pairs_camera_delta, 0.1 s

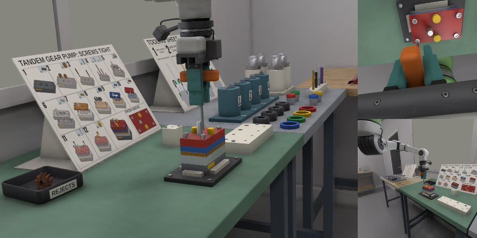R 42 -43 925, 6 97 22, 42 -22 88, 21. Base. Camera 1169, -6 -98 -21

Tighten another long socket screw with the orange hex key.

position x=+0 y=+0 z=-2 rotation rx=-1.8 ry=-28.2 rz=-6.2 grip=-21 | base forward=+0 left=+0 turn_left=+0.0
